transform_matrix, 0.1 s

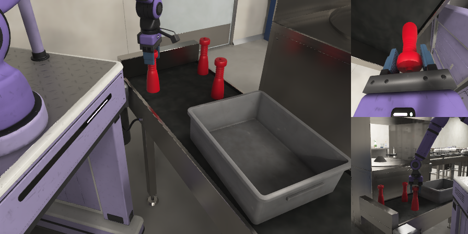R 331 545 181, 0 1 -100, 0 -100 -1, 48. Camera 698 -404 654, -22 77 -60, 96 28 0
matrix: 1.000 0.000 0.000 0.331 0.000 -1.000 0.005 0.545 0.000 -0.005 -1.000 0.181; gripper: 0.048

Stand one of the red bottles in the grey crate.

matrix: 1.000 0.000 0.000 0.331 0.000 -1.000 0.003 0.545 0.000 -0.003 -1.000 0.200; gripper: 0.038
